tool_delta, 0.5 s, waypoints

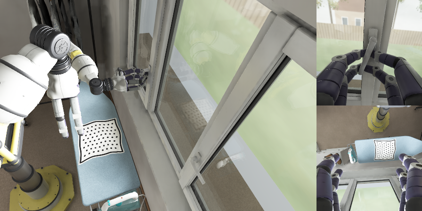R -282 722 551, 0 100 0, -30 0 95, 202, tips 29 -117 235, 29 116 235, -29 116 235, -29 -116 235. L 40 941 1060, 93 -2 38, 38 -7 -92, 0, tips 28 5 227, 29 -10 231, -29 -27 236, -29 -8 222. Camera 2259, 10 75 65, 99 -14 0

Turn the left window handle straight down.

R500498501500500500500 L497520494499497486500t501490496i500525486m500544480r500496498
